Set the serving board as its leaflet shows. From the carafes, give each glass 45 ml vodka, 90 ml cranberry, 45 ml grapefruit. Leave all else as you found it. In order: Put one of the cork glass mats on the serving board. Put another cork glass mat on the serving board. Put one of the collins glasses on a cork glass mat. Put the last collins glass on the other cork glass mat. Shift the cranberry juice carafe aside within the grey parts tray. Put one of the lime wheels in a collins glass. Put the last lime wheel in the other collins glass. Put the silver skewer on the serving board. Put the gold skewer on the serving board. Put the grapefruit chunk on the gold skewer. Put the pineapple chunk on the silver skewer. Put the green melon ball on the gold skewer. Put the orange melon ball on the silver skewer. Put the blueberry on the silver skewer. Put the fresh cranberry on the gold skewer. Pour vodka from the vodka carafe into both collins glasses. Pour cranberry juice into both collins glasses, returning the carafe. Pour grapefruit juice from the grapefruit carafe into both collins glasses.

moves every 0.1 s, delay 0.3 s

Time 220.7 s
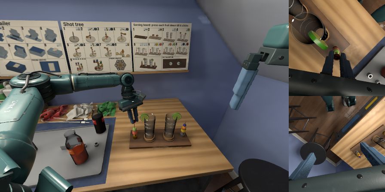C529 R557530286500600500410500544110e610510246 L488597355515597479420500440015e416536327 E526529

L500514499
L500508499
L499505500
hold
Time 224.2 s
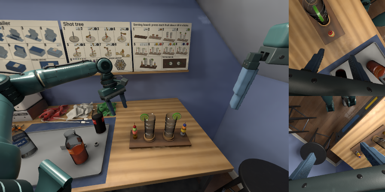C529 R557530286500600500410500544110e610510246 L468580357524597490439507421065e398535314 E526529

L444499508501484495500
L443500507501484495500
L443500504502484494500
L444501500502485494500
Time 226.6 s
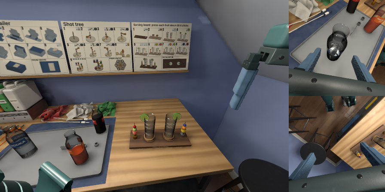C529 R557530286500600500410500544110e611510246 L350596327560568543558500419076e375562255 E526529

hold
hold
hold
L508504508
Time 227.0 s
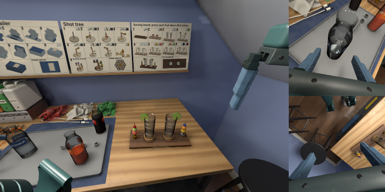C529 R557530286500600500410500544110e610510246 L350603327560567544560500420076e376565255 E526529

L516507515
L520507517
L519506515
L516505512
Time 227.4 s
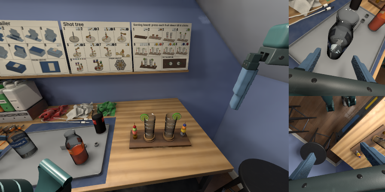C529 R557530286500600500410500544110e610510246 L351603328560567544560500420076e376565255 E526529

L513504510
L509503507
L506502505
hold
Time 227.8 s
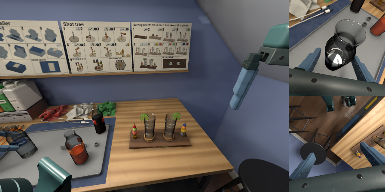C529 R557530286500600500410500544110e610510246 L358606334560567544560500420076e377568254 E526529

hold
hold
L500500500500500500470
hold
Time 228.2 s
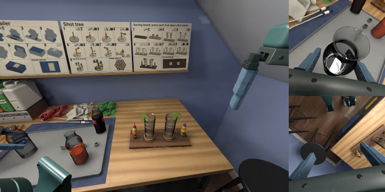C529 R557530286500600500410500544110e610510246 L361607337559567544560500420076e377569254 E526529

hold
hold
L500500500
hold
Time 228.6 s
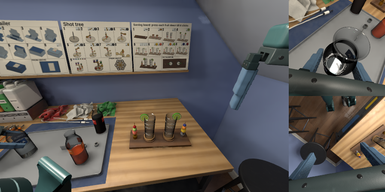C529 R557530286500600500410500544110e610510246 L361607337560567544560500420060e377569254 E526529

L500496500
L500490499
L500485499
L500485500
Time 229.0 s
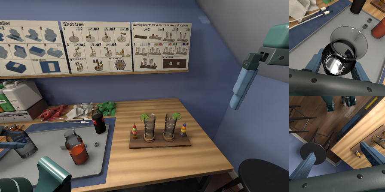C529 R557530286500600500410500544110e610510246 L361607337559567544560500420059e377569254 E526529

L500487500
L500491501
L500494500
hold
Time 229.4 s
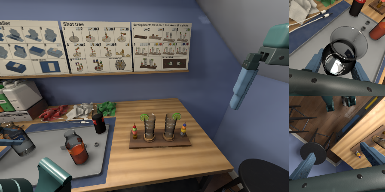C529 R557530286500600500410500544110e610510246 L361602336559567544560500420059e376567254 E526529

L500499500
hold
hold
L509489502500502502500
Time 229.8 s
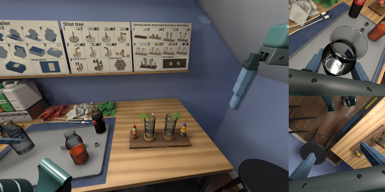C529 R557530286500600500410500544110e610510246 L361600336559567544560500420059e376566254 E526529

L518479505501505504500
L529470508503508507500
L537465511504509509500
L542462512503510510500
